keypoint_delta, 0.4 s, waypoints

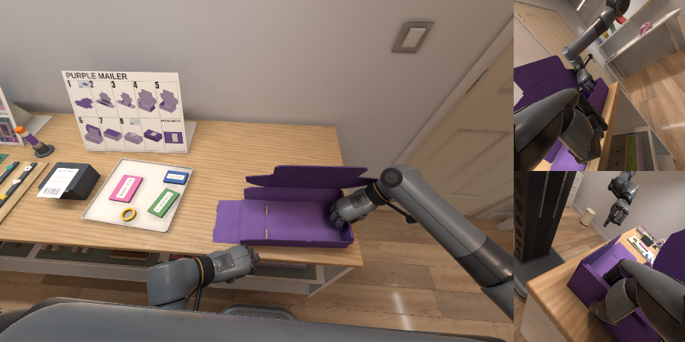R 264 645 269, 0 100 0, -99 0 -17, 4, tips 17 32 123, 24 54 124, 6 51 124, -13 47 121. L -16 621 133, 32 94 14, -86 35 -38, 0, tips 23 -44 81, 23 -47 124, 6 -44 75, -13 -40 67. Base. Camera 1504, 0 81 59, 100 0 0

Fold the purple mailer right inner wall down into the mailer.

R496500499496500500505500501t502523491i499485493m500492496r500496498 L490501490497500501496500502t500500500i500501500m500500500r500500500
